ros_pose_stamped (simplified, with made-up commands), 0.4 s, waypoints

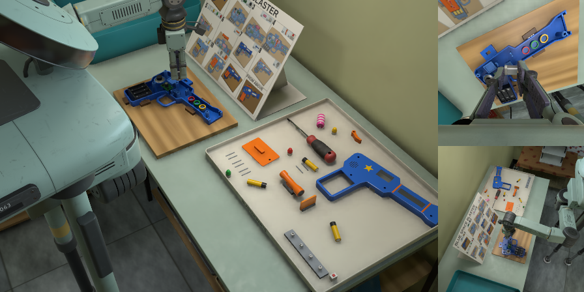R 598 289 117, -1 0 -100, -51 -86 1, 24. Base. Camera -41 -734 1004, 43 56 -71, 78 -62 -3
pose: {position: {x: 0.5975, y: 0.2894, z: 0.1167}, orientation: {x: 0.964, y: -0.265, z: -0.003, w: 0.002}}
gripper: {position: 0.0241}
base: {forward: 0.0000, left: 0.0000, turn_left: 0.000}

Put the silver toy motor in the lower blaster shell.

pose: {position: {x: 0.6112, y: 0.3465, z: 0.0943}, orientation: {x: 1.000, y: 0.007, z: -0.001, w: 0.002}}
gripper: {position: 0.0126}
base: {forward: -0.0004, left: -0.0001, turn_left: 0.000}
